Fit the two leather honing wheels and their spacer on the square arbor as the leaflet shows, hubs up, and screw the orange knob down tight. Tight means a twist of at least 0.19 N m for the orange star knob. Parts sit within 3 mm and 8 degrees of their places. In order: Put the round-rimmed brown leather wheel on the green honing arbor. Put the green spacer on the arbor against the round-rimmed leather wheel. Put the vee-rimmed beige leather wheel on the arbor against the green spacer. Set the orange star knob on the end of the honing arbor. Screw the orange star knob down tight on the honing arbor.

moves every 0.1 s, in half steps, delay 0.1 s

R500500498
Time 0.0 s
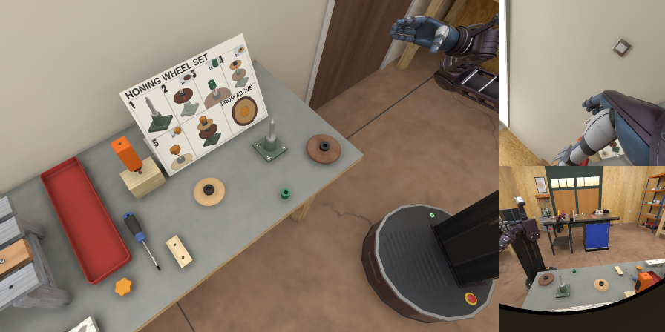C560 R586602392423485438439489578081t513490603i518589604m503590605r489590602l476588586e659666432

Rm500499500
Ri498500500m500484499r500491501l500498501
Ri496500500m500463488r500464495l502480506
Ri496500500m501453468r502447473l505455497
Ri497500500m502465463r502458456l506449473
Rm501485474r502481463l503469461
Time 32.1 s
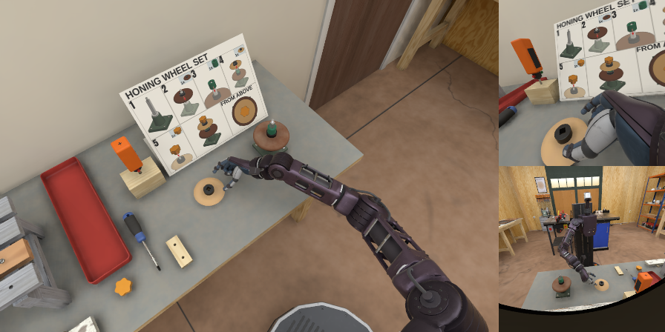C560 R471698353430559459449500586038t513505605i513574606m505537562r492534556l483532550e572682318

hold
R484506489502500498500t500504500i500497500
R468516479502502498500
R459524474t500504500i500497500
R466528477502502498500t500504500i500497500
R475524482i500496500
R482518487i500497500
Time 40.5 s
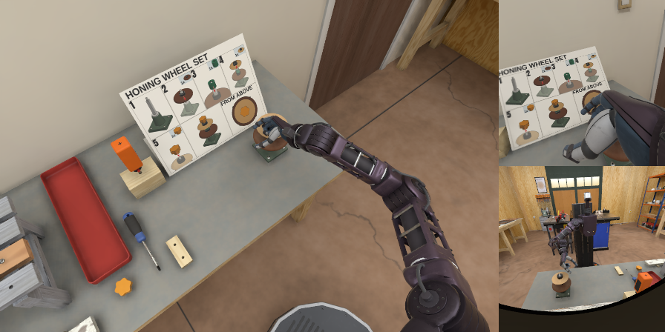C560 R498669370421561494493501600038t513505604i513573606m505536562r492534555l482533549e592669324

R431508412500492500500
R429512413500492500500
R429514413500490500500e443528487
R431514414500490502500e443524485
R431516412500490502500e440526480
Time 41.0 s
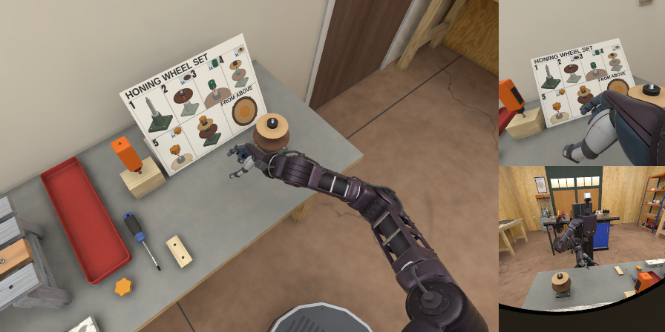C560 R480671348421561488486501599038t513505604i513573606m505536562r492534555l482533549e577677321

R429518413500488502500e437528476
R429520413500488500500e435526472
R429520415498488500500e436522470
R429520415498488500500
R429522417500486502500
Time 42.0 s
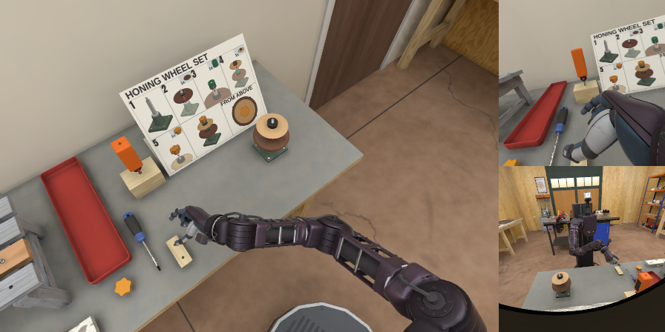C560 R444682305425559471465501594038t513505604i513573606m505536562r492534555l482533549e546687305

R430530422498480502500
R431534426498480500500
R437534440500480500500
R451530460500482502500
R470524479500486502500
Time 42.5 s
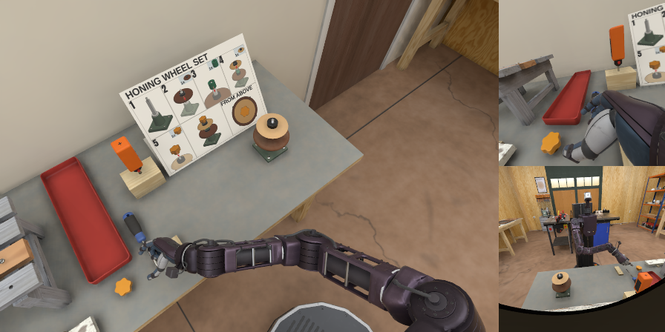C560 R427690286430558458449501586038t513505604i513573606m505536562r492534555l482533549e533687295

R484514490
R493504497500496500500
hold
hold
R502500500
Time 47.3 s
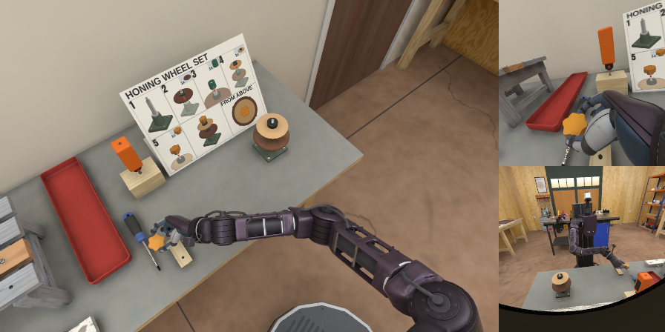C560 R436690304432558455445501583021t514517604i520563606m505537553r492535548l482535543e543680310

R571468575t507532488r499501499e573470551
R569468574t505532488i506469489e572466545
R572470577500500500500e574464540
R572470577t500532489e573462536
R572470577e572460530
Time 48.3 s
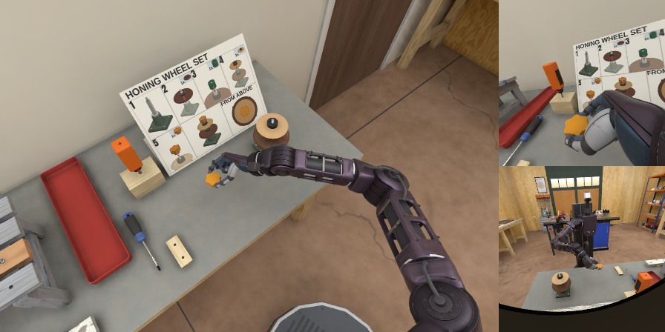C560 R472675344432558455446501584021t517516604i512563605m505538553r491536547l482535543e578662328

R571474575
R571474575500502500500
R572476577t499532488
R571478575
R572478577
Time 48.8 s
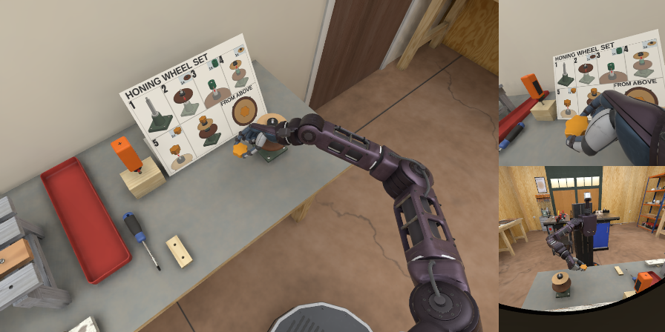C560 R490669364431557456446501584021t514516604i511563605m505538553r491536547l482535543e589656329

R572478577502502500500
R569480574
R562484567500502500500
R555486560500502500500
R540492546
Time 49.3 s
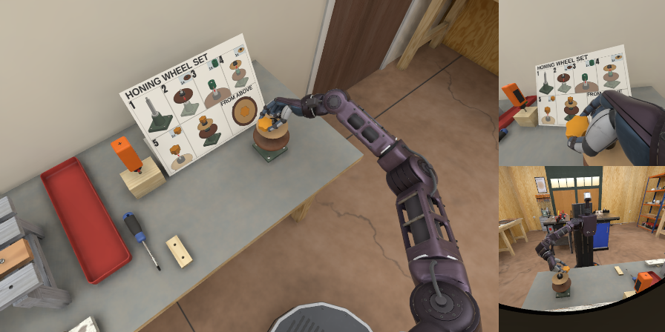C560 R507665383430557456447501585021t512516604i511563605m505538553r491536547l482535543e591653330

R528496532
R515498520
R508498509500502500500
hold
hold
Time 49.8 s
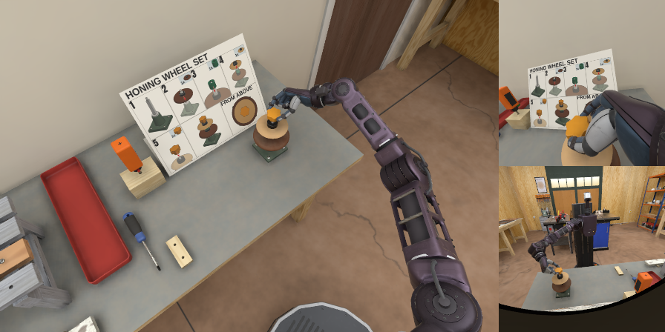C560 R512664390430557457448501585021t512516604i511563605m505538553r491536547l482535543e586651331

hold
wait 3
R500500498
R498504498500500502500
R496506499501500504500
R498506498
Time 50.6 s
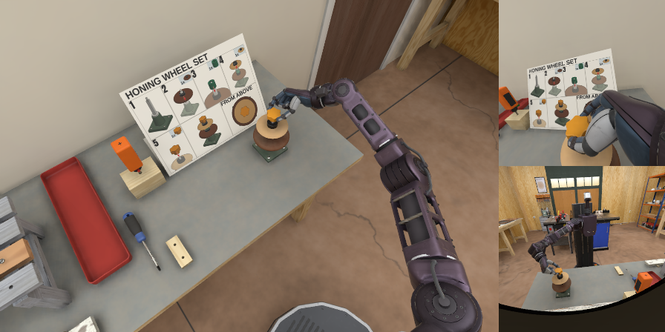C560 R512665390430557457448500585021t512516604i511563605m505538553r491536547l482535543e587652331

R499504496
R499504496
R499504496
R500506498
R500504498
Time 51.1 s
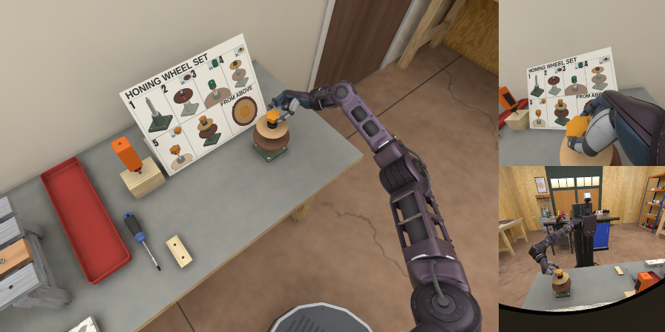C560 R512666390429556457448499586021t512516604i512563605m505538553r491536547l482535543e586653331

R500506498
hold
R500498498
hold
hold
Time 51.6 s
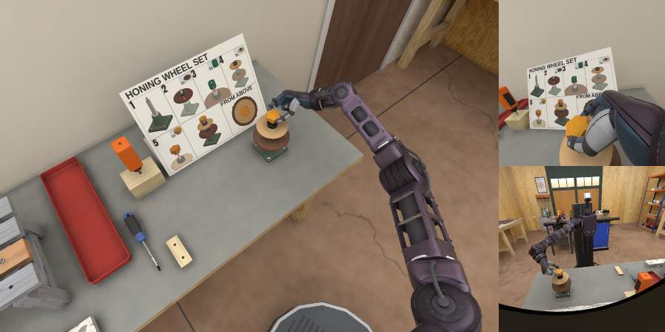C560 R512666390429556457448499585021t512516604i512563605m505538553r491536547l482535543e586653331

R500500498
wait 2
R502500498500516498500t501532489
R501500496500532498500
R503500493500540500500
R503502493500540500500
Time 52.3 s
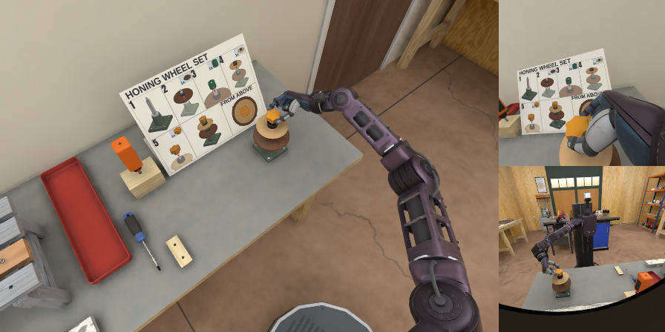C560 R512666390424557467460500592022t512516604i512562605m505538553r491536547l482535543e592653330

R503502491500540500500
R503502491500540500500
R501502492500540500500
R500502490500540500500t501525493i504475493
R500502490500540500500t500509499i501491499
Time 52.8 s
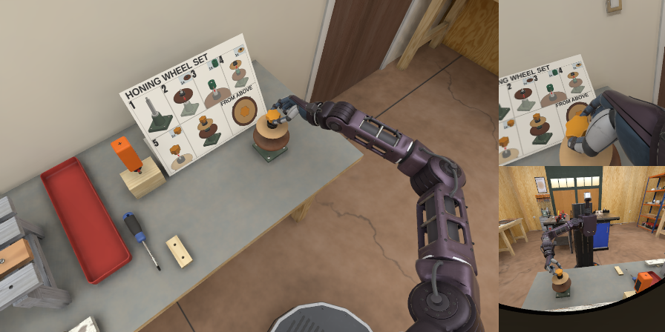C560 R512666390418557495494500600021t511516604i512563605m505538553r491536547l482535543e603649327

R501502492500538500500t500499500i500501500
R499500494500526500500t500496500i500502500
Rt500495500i500504500
Rt500487499i500511499m500499504r500500501l500498502
R500498498502498500500t501490500m500500505r500498505l500499502
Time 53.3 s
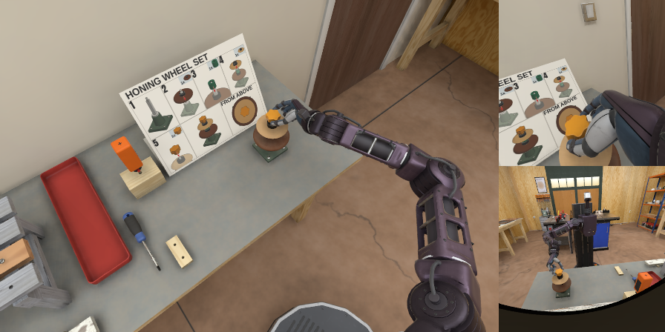C560 R512666390418556513515500599028t512512604i512568606m505538553r491536547l482535543e603650327

R502498498503490491500t501495500i501505500m500500505r500499504l500498504
R506500499505480479500i501499500m500500505
R506498501506474473500m500499504r501499503l500500501
R506498501508472472500i500499500m500499503l501500501
R504500499508474472500m500500502r500499503l501500501
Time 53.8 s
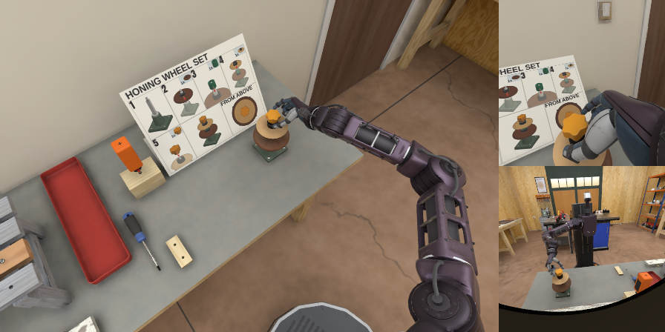C560 R514667390426567504501495600038t513504604i513574605m505536561r492534553l481533547e603648327

R506500499507474470500
R504498499507474470500l500500501
R504496499506472473500l500500501
R504498499506472473500l500500501
R504498499508474472500l500500501
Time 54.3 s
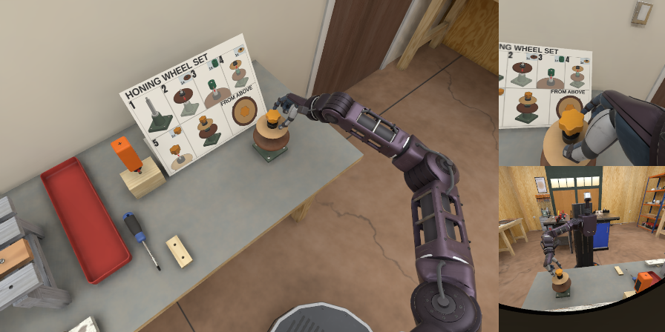C560 R516667390445583493476492597038t513505604i512574605m505537562r492533555l482533549e599647329

R502498500508474472500l500500501
R502496500508474472500
R502496500507474470500
R504496499508474472500
R502496500506474473500
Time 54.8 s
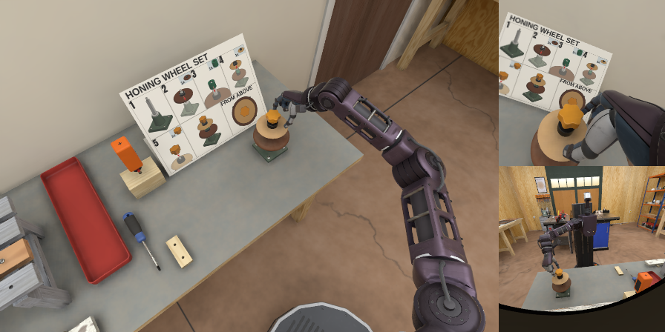C560 R517667390469594488453495588038t513505604i512574605m505537562r492533555l482533550e592646331

R502498498506476475500
R500498498505484483500
R500498498503494491500
hold
hold
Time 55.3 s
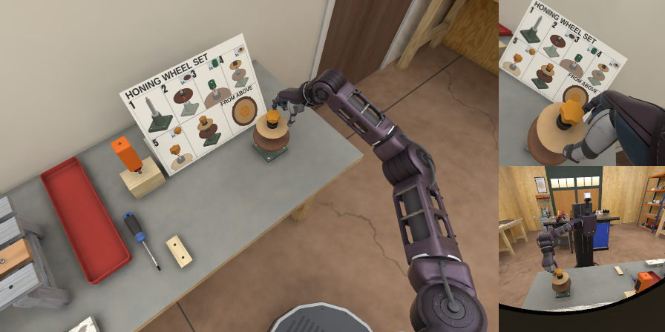C560 R518667390485598488441500581038t513505604i512574605m505537562r492533555l482533550e585644332

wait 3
R498500486500498500500
R496500476
R508500472
R517500471
R519500466i502493501
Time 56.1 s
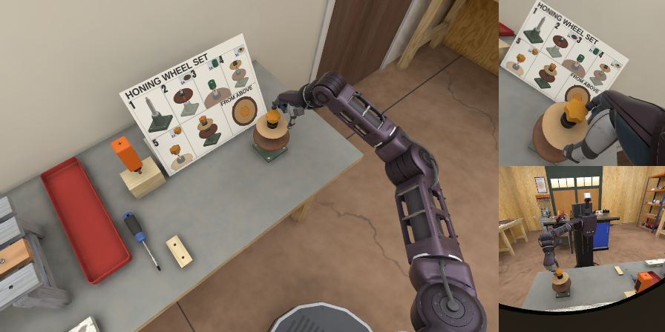C560 R518668387485598489441500580041t513505604i511580604m505537562r492533555l482533550e588644332

R512498462i503488502
R497498456i505486502
R480498455i505486502e512494498
R461500464i505491501
R455500485500496500500i504501501
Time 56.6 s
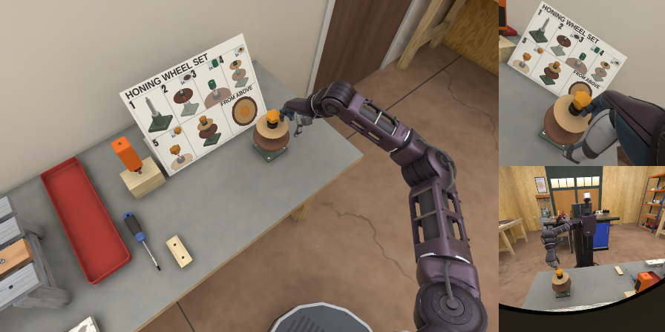C560 R521668380485598489442500581035t513504604i512566605m505537562r492533555l482533550e596644330

R459502507i502505500
R469502521i501508500
R483502533i501510500
R496502539i499513500
R512502536i498512499
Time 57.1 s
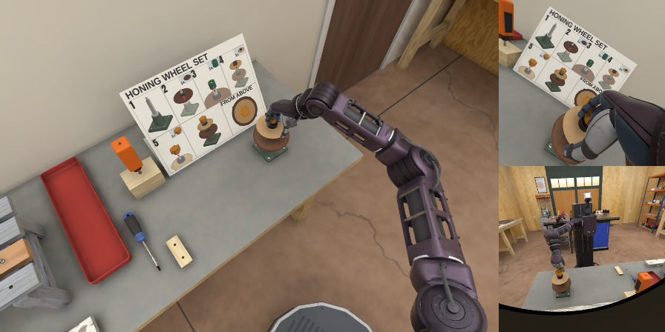C560 R512668380485598488439500580034t513505604i517566606m505537562r492533555l482533550e587644332

R527500530i496508499
R537498516i495502499
R539498502i495496500
R534498486i496491501
R526496473i497486502
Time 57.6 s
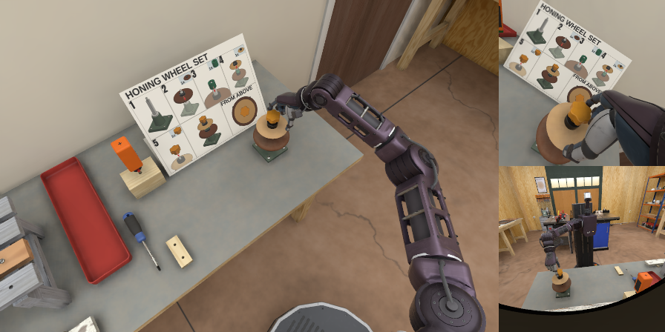C560 R517668387485598488440500580044t513504604i514586603m505537562r492533555l482533550e588644332

R514496463i499483503
R501498457i502482503
R481498457i503482502
R463500462i503488500
R457502483i502498500
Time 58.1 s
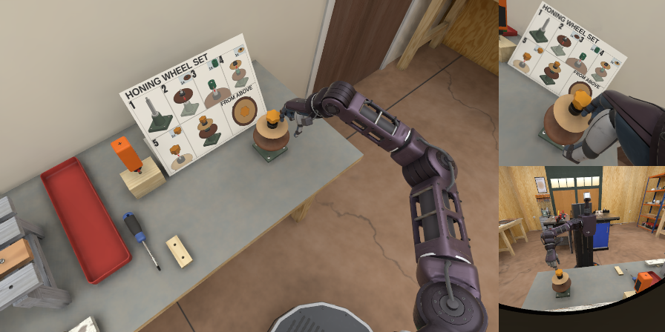C560 R521668380484598489441500581035t513504604i511567606m505537562r492533555l482533550e596644330

R458502505i502504500
R469502521i501508501
R481502532i500512501
R498502539i498515500
R513502540i498515499
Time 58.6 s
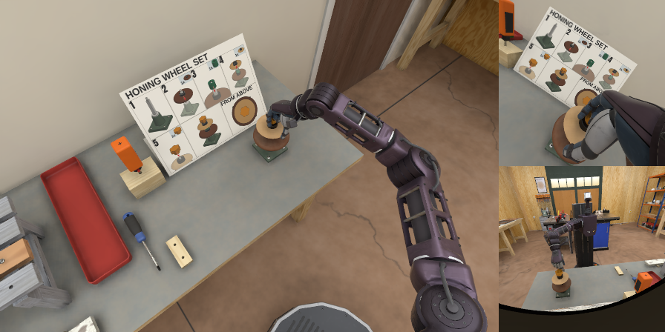C560 R512668380485598489439500580032t513505604i515562606m505537562r492533555l482533550e587645332

R528500534i497512498
R538500520
R539498502i496497500
R535498488i496492501
R526496473i497488502
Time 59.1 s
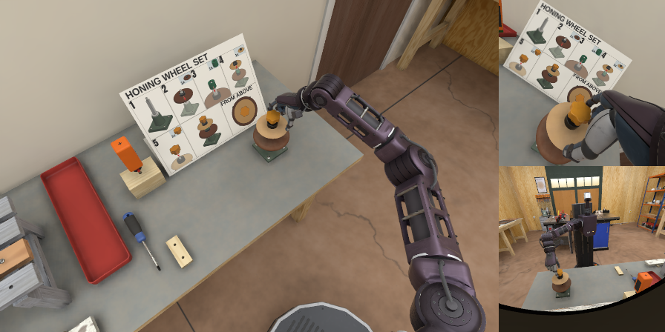C560 R517669387485598488440500580044t513505604i514586603m505537562r492533555l482533550e588645332

R514498463i500485503
R499498458i502483503
R483498456i503482502
R463500462i503486501
R454500481i502497500
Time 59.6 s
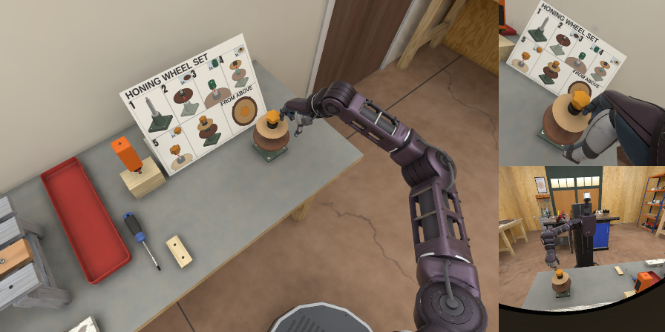C560 R522668380485598489442500581035t513504604i511568605m505537562r492533555l482533550e596644330

R458502503i502503501
R467502520i501507501
R481502532i500511500
R496502539i499514500e476494504
R513502540i498515499
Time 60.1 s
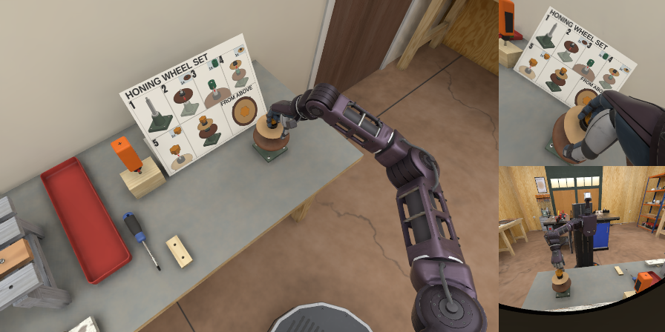C560 R512668380485598488439500580032t513505604i515562606m505537562r492533555l482533550e587646332

R528500536i498512499
R538500520i497504499
R539498504i497497500
R534498486i497493501
R528496473i497488501
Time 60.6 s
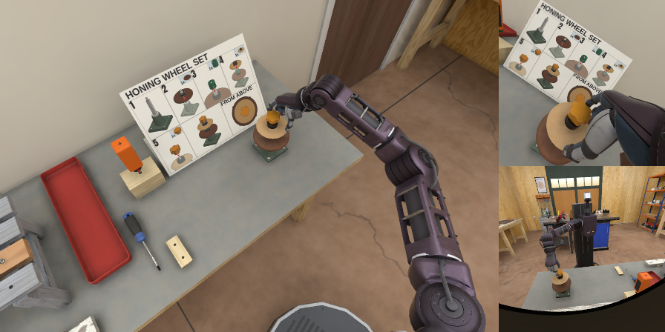C560 R517669387485598488440500580044t513504604i514586603m505537562r492533555l482533550e588644332

R516496463i499485502
R501498457i502483502
R481498457i503483502
R463500462i503487501
R454502481i502497501
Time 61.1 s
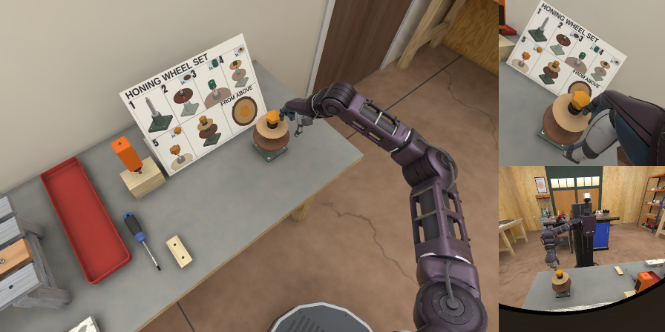C560 R522668380484598489442500581035t513504604i511568605m505537562r492533555l482533550e596644330

R458504503i502503501
R467504520i501507501
R479502532i500511501
R496502539i499514500
R511502541i498515499
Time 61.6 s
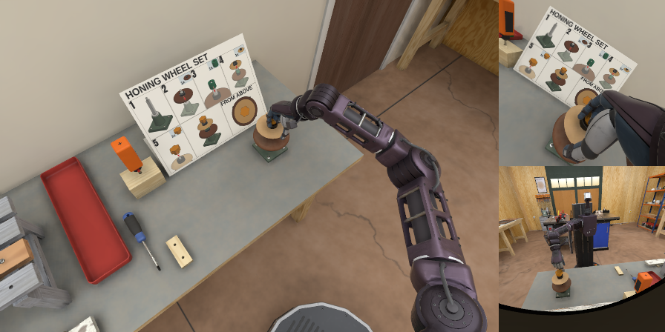C560 R512668380485598489439500580032t513505604i515562606m505537562r492533555l482533550e587645332

R528502534i496512498
R538500522i495505499
R539498504i495498500
R535496488i497493501
R526498473i498489502
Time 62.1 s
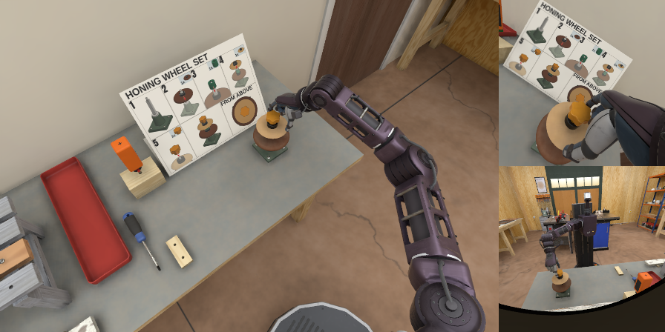C560 R517669387485598488440500580044t513504604i512585604m505537562r492533555l482533550e588645332

R516498465i501487502
R501498459i503485502
R484498456i503484502
R463500462i504487501
R454500477i503496501
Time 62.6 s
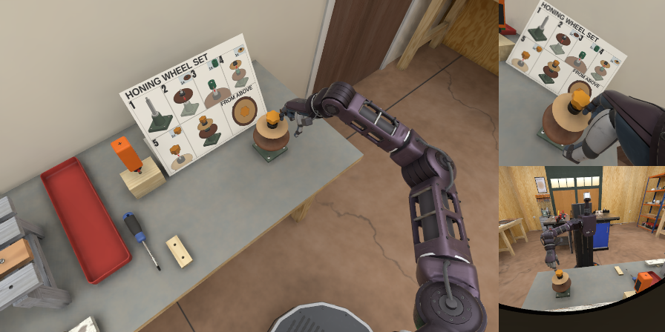C560 R522669381484598489442500581036t513504604i511570605m505537562r492533555l482533550e596644330

R456502501i502503501
R467502520i501507501
R481502532i500510500
R494502537i499513500
R511502539i499514499
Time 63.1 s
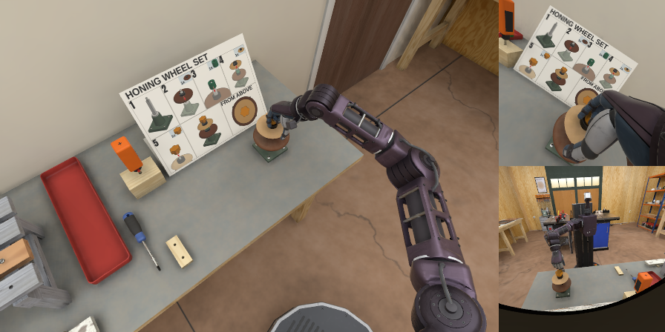C560 R512669380485598488439500580032t513505604i515562606m505537562r492533555l482533550e587646332

R522502537i496512499
R515500530i495505499
R496496523i495498499
R488496512i497495500e482492501
R490498504i499495500
